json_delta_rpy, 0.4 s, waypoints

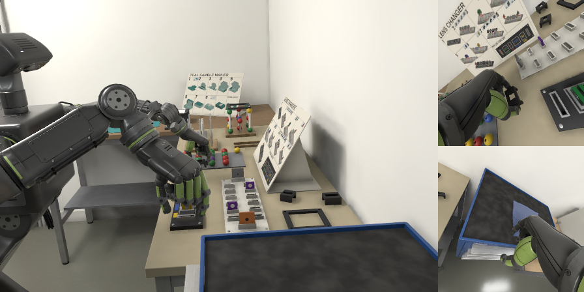R 492 -399 241, 0 1 -100, 93 -36 0, 36, tips 15 12 124, 15 81 125, 7 44 74, -10 40 66, -21 39 60. L 496 329 75, 0 0 -100, -99 -14 0, 24, tips 15 -19 124, 15 -72 125, 7 -44 68, -10 -40 60, -21 -40 55. Base. Camera 557 -1056 558, 1 96 -29, 100 -3 -6

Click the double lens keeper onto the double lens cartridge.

{"right": {"position": {"x": 0.3, "y": -0.2, "z": 0.2}, "rotation": {"roll": 0.1, "pitch": 0.0, "yaw": 0.0}, "thumb": {"thumb_x": -0.4, "thumb_y": 0.3, "thumb_z": 0.0}, "index": {"index_x": 0.0, "index_y": -0.2, "index_z": 0.0}, "middle": {"middle_x": 0.0, "middle_y": 0.1, "middle_z": -0.7}, "ring": {"ring_x": -0.1, "ring_y": 0.2, "ring_z": -0.1}, "little": {"little_x": 0.3, "little_y": 0.0, "little_z": 0.1}}, "left": {"position": {"x": -9.3, "y": -80.0, "z": 25.6}, "rotation": {"roll": 0.0, "pitch": 0.0, "yaw": -2.8}, "grip": 0.09, "thumb": {"thumb_x": 1.1, "thumb_y": -21.2, "thumb_z": -5.0}, "index": {"index_x": 2.9, "index_y": 22.4, "index_z": -5.7}, "middle": {"middle_x": 0.0, "middle_y": 0.0, "middle_z": -4.4}, "ring": {"ring_x": 0.0, "ring_y": -1.0, "ring_z": -3.0}, "little": {"little_x": -0.5, "little_y": -1.0, "little_z": -2.9}}}
